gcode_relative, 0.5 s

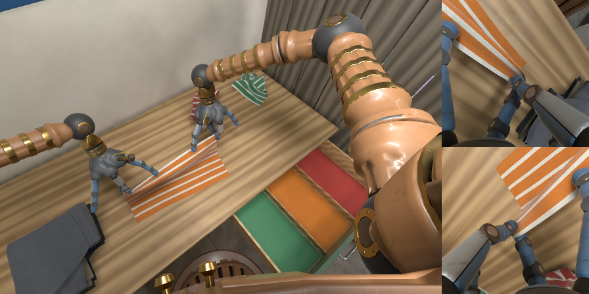R 649 -142 963, -23 -9 -97, 90 37 -24, 0, tips 0 -8 181, 115 0 177, 0 8 183, -116 0 177. L 492 242 965, -42 -17 -89, -83 -33 45, 0, tips 0 3 181, 116 0 177, -14 -4 179, -126 0 173. Base. Head -15 57. Camera 106 -17 1736, 52 -14 -84, -26 -97 0

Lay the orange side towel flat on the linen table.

T1 G91 G1 X40.9 Y18.0 Z-38.1 A0.0 B0.2 C0.4 S0.0
T2 G91 G1 X40.2 Y15.5 Z-40.6 A0.0 B-0.2 C0.1 S0.2
